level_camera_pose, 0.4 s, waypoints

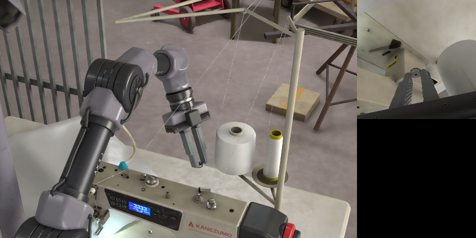R 51 965 1169, 28 87 -39, 82 -1 57, 19. Camera 1182, 0 58 81, 100 0 0
R513741542528587461582499557019

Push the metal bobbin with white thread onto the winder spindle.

R512726522507584447599500514000
